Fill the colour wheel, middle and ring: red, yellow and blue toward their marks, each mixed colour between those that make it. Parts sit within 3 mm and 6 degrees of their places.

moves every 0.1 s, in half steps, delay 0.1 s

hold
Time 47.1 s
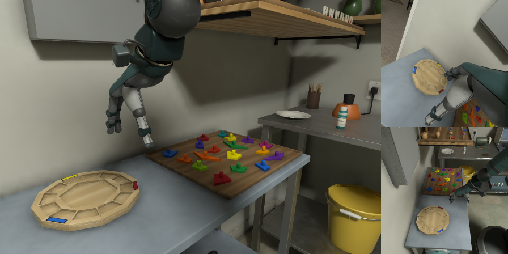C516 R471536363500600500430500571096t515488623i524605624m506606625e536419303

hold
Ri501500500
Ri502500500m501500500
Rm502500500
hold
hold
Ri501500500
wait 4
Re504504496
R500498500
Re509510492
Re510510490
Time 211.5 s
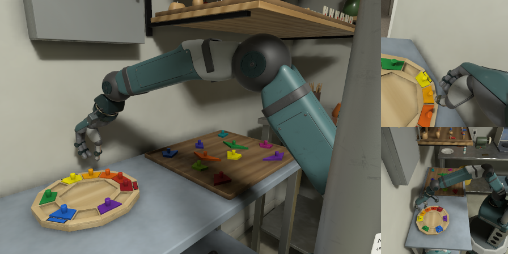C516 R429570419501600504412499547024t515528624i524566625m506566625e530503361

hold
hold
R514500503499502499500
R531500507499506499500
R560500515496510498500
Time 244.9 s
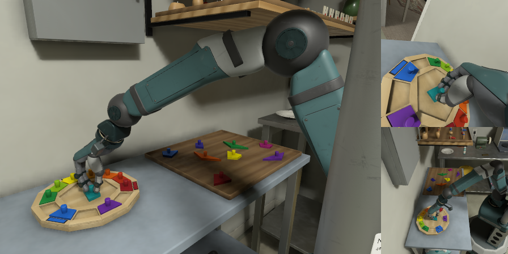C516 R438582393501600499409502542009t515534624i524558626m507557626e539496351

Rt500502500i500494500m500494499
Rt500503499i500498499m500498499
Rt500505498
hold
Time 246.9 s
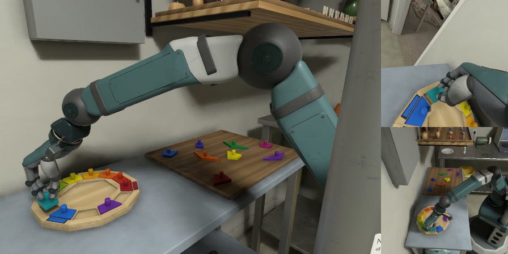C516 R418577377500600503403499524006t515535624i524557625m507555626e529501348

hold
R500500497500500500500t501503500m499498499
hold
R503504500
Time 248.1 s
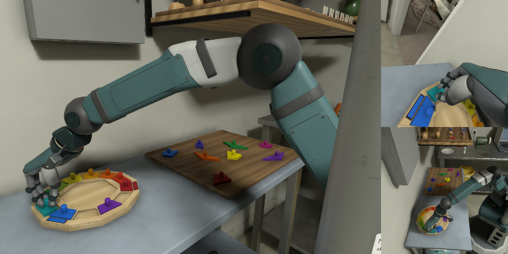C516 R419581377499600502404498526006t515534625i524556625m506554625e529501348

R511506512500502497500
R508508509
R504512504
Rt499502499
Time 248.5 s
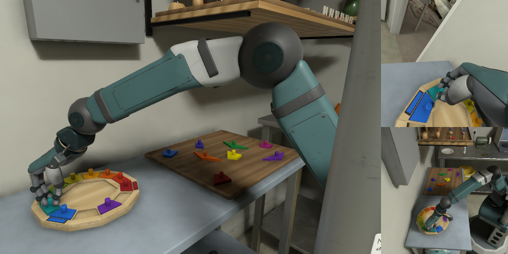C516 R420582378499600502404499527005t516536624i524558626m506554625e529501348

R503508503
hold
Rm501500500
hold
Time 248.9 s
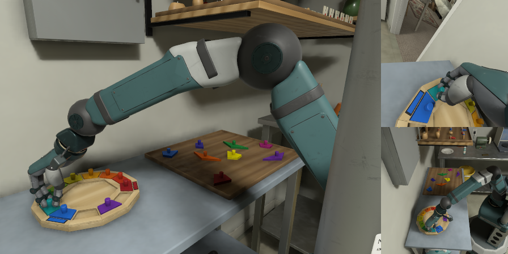C516 R420582378499600502404499527005t515536624i524558626m506554625e529501349

Rt500501500i499498500
R504502502t501500500i499500500m499500500
Rt500498500i500502500m499502500
Rt500495500i500504500m500504500
Rt500492500i500508499m500512500
Ri500508499m500511500
Ri499507499
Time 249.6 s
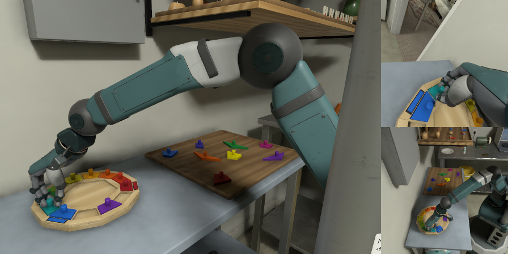C516 R420582378500600502404499527018t515530624i524564625m506562625e529501349

hold
hold
R500496500
R500484500i500500501
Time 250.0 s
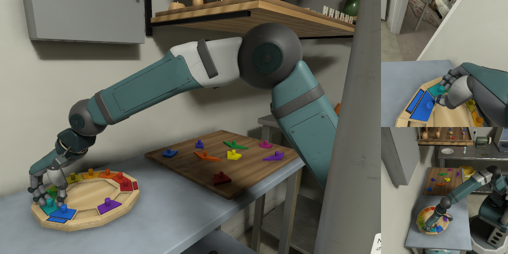C516 R421583378500600502404499527025t515528624i523569625m506566625e529501349

R499466501i500498501
R497450503i501497500
R496442504
R496452504i500498500
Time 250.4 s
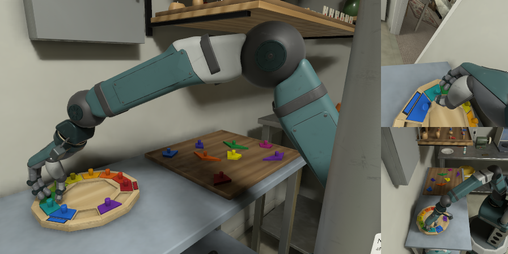C516 R420577378500600502404499527025t515528624i524568625m506567625e530500348

R499474501
hold
hold
hold
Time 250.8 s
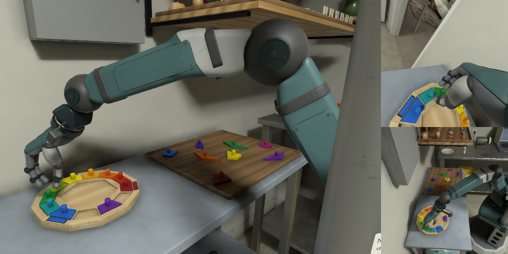C516 R420570378500600502404499527024t515528624i524566625m506567625e531499348

R508500512500502500500
R520502525500506500500
R542500551499512499500
R561500571497518497500
R580500598497522497500
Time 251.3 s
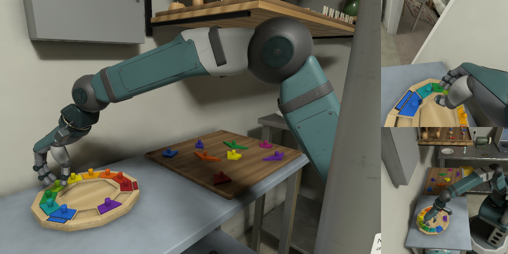C516 R424571383500600501405500531024t515528624i524566625m506567625e534498349

R591504612499526496500
R594504618499526496500
R595502619499528496500
R595498619499528496500
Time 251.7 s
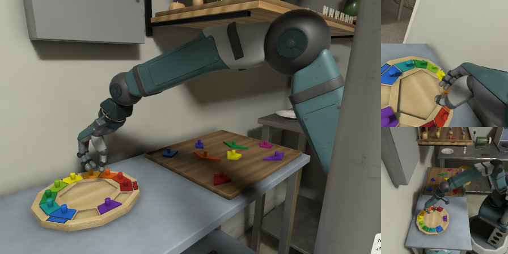C516 R441571404502600500412502547024t515528624i524566625m506567625e542495353

R598494619497530497500
R596494618496530496500
R596496615496528496500
R594498615497528497500
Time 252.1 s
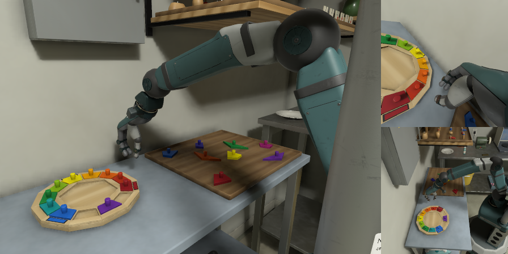C516 R462570429505600496425506566024t515528624i524566625m506567625e548495359

R595498614497528497500
R595502617497528497500
R596506621497528497500
R598504622497528497500
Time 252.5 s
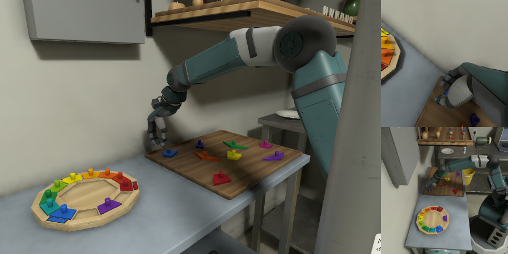C516 R480571451505600493440509579024t515528624i524566625m506567625e550497367

R602500624497526497500
R603500620497526497500
R602500613497524497500
R589500595499520499500
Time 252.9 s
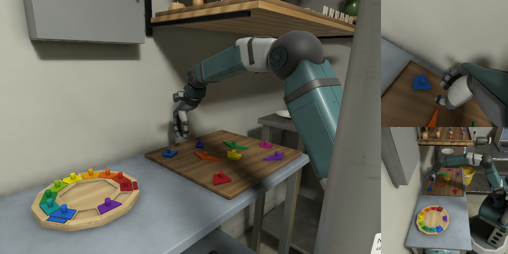C516 R499571475505599489456512589024t515528624i524566625m506567625e552503380

R570502575499516499500
R544504547500510500500
R524506529500506500500
R511502512
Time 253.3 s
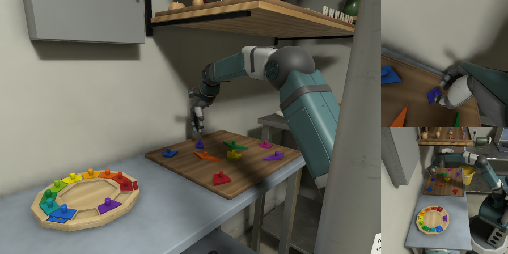C516 R511572488505599487465514593024t515528624i524566625m506567625e553508387

R505500506
hold
hold
R500522500
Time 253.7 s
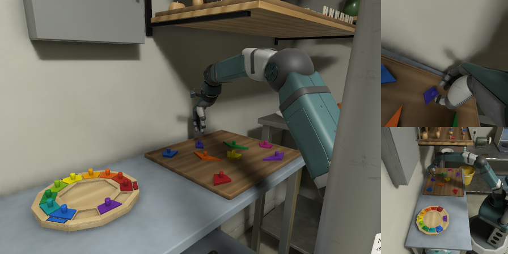C516 R512572489505599487466514593024t515528624i524566625m506567625e553508388

R500544500
R500554503
R500546503
R501534501
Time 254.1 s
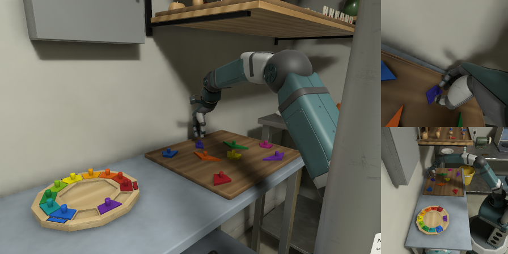C516 R512580490505599487466514593024t515528624i524566625m506567625e553510389

R500524500
R500514500
hold
hold
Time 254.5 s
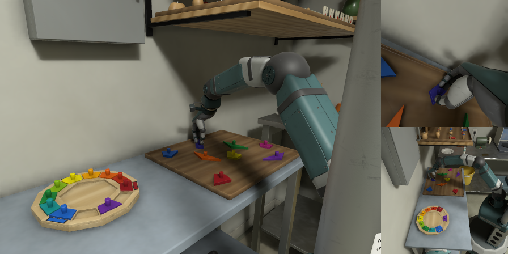C516 R512584490505599487466514593024t515528624i523566625m506567625e553510390

R500502500t500503500i500496500m500496500
hold
Rt500503500i500495500m500496500
Rt500503500i500495500m500495500
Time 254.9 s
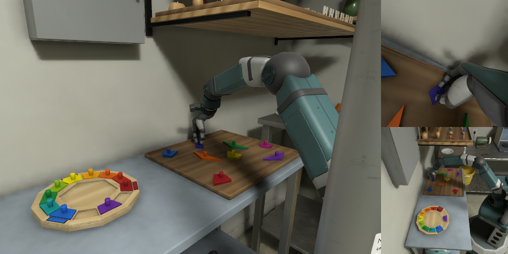C516 R511584490505599487466514593017t515530624i523562625m506563625e553510390

Rt500503500i500495500
Rt500503500i500495500m500495500
Rt500503500i500495500m501495500
Rt500499500i501500500m501495500
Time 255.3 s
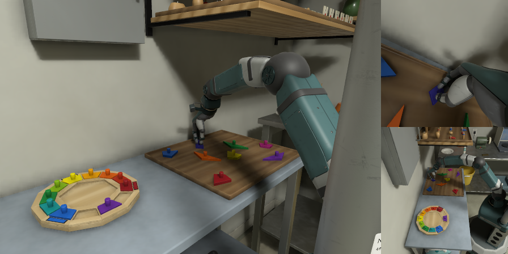C516 R511584490505599487466514593010t516533624i524557626m506558625e553510390

Ri500501500m500495500
Rt499500500i500499500m500497500
Rt500505499i499496499m500499499
hold
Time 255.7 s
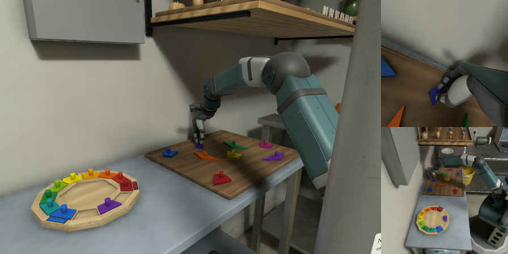C516 R511584490505599487466514593008t515532624i524556626m507553626e553510390

hold
R500494500
R501484499
R501468499
R503456500
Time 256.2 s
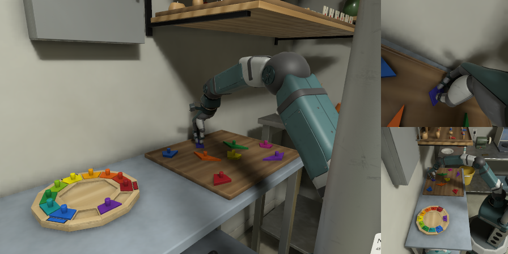C516 R512583490505599487466514593007t515533624i524556626m507554625e553510389

R503456503
R503464503
R501478501
hold
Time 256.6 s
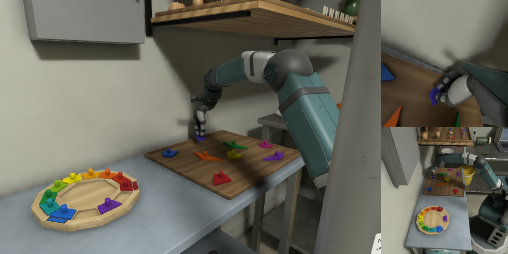C516 R512574490505599487466514593007t515533624i524556626m507554625e554509388

hold
hold
hold
R497492497
R493486490496504501500
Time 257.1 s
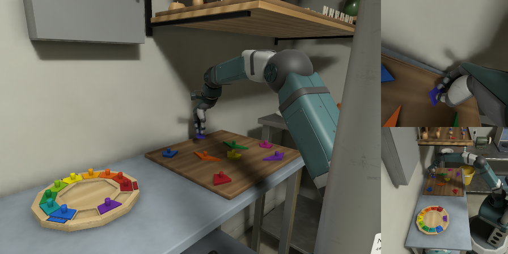C516 R512574490505599487466514593007t515533624i524556626m507554625e553509388

R478484471490514507500
R462488451483524511500
R439494423475536515500
R421498401468546516500
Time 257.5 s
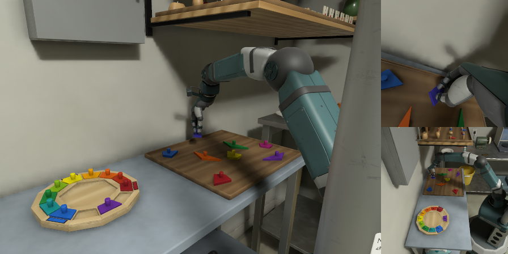C516 R508571484499598481473519595007t515533624i524556626m507554625e553507386

R415500391464552514500
R415498388463554510500
R411498387464554506500
R409502385467552500500
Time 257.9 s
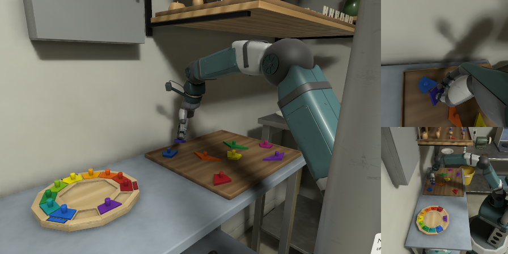C516 R491570462479590462504539592007t515533624i524556626m507554625e548503379

R406504382469552496500
R408504381471552492500
R402502378475552488500
R398500376478550482500
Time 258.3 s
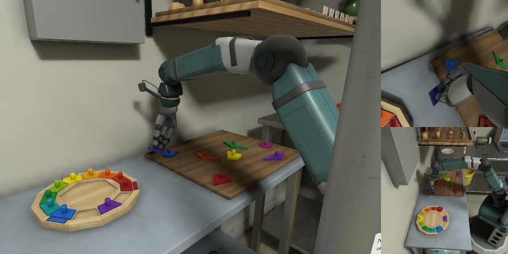C516 R470571436463581454540558571007t515533624i524556626m507554625e539503371

R400498375481548480500
R407498376487548477500
R418504388492542477500
R428514403495536477500
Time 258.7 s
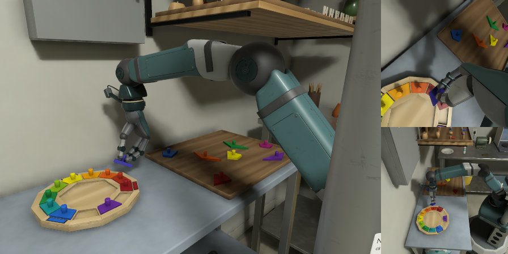C516 R452571413459581457565558548007t515533624i524556626m507554625e529507367

R447526432498526483500t502504499i499496499
R466532458500516489500
R486528483
R497522497499502499500
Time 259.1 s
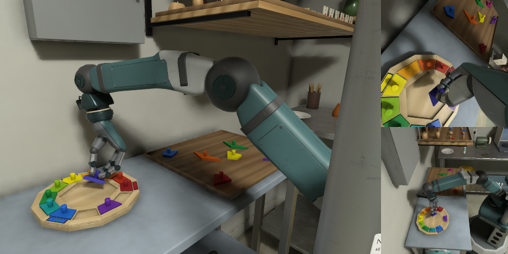C516 R440576397462585464581549532007t515533624i524556626m507554625e518514363

R504518502
R503518500
R497518494500498500500
R492518491500496500500
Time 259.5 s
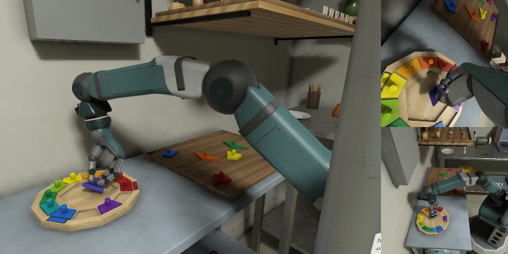C516 R440579397462585464581549532007t515533624i524556626m507554625e518514363

R488518490
R486520488500496500500
R490516493i501500500
hold
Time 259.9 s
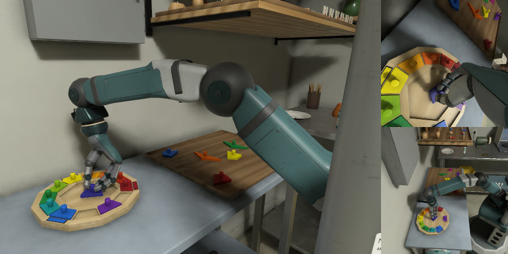C516 R438582395463585463580549534008t515530625i523552624m507554625e516515363

hold
R497504500t500504499i500502501
R497498500t499500500i499500500
R499494499t500498500i500502500m500502500
R501490499t500496500i500504500m500504500
